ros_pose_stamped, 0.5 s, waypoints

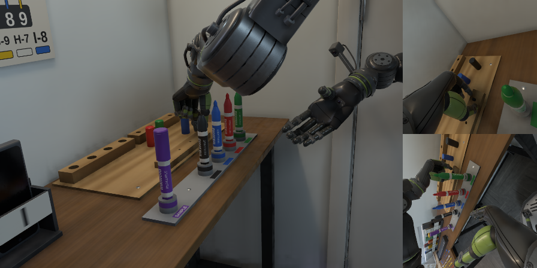R 234 113 842, -6 100 8, 61 10 -79, 96, tips 15 -12 123, 21 106 124, 4 106 125, -13 107 122, -28 104 102. L 491 172 778, 0 0 -100, -95 32 0, 10, tips 15 -29 124, 16 -64 125, 6 -43 74, -10 -40 66, -21 -39 60. Camera -161 775 1045, 70 -65 -30, -70 -71 -6
right_pose: {position: {x: 0.2335, y: 0.1134, z: 0.8416}, orientation: {x: -0.636, y: -0.239, z: -0.217, w: 0.701}}
right_gripper: {position: 0.0960}
right_thumb: {thumb_x: 0.0150, thumb_y: -0.0120, thumb_z: 0.1231}
right_index: {index_x: 0.0211, index_y: 0.1057, index_z: 0.1242}
right_middle: {middle_x: 0.0040, middle_y: 0.1062, middle_z: 0.1253}
right_ring: {ring_x: -0.0125, ring_y: 0.1067, ring_z: 0.1216}
right_little: {little_x: -0.0281, little_y: 0.1044, little_z: 0.1022}
left_pose: {position: {x: 0.4905, y: 0.1722, z: 0.7775}, orientation: {x: -0.585, y: 0.811, z: 0.002, w: 0.001}}
left_gripper: {position: 0.0101}
left_thumb: {thumb_x: 0.0154, thumb_y: -0.0288, thumb_z: 0.1243}
left_index: {index_x: 0.0156, index_y: -0.0644, index_z: 0.1250}
left_middle: {middle_x: 0.0064, middle_y: -0.0434, middle_z: 0.0738}
left_ring: {ring_x: -0.0097, ring_y: -0.0402, ring_z: 0.0658}
left_little: {little_x: -0.0214, little_y: -0.0390, little_z: 0.0596}

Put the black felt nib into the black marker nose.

right_pose: {position: {x: 0.2335, y: 0.1132, z: 0.8416}, orientation: {x: -0.636, y: -0.239, z: -0.217, w: 0.701}}
right_thumb: {thumb_x: 0.0149, thumb_y: -0.0119, thumb_z: 0.1231}
left_pose: {position: {x: 0.4908, y: 0.1710, z: 0.7752}, orientation: {x: -0.586, y: 0.810, z: 0.001, w: 0.001}}
left_gripper: {position: 0.0100}
left_thumb: {thumb_x: 0.0154, thumb_y: -0.0289, thumb_z: 0.1243}
left_index: {index_x: 0.0155, index_y: -0.0641, index_z: 0.1250}
left_middle: {middle_x: 0.0063, middle_y: -0.0435, middle_z: 0.0740}
left_ring: {ring_x: -0.0097, ring_y: -0.0399, ring_z: 0.0652}
left_little: {little_x: -0.0214, little_y: -0.0393, little_z: 0.0590}
